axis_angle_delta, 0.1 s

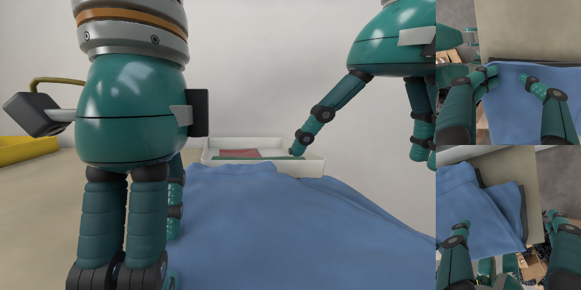R 378 -182 124, 18 0 -98, -17 -99 -3, 126, tips 0 -75 145, 12 74 147, -12 74 146. L 298 49 57, 0 0 -100, 100 0 0, 33, tips 0 27 146, 12 -24 147, -12 -23 146. Base. Head 0 14. Camera 189 0 179, 97 0 -25, 0 -100 0

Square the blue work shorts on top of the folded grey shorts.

right thumb: 0.0 0.0 0.0; index: 0.0 0.0 0.0; middle: 0.0 0.0 0.0
left position: -0.1 0.0 -0.1; rotation: 0.79 0.60 0.13 0.1; gripper: 7.2; thumb: 0.0 2.0 -0.1; index: 0.0 -2.2 -0.1; middle: 0.0 -2.3 -0.1
base: 0.0 0.0 0.0
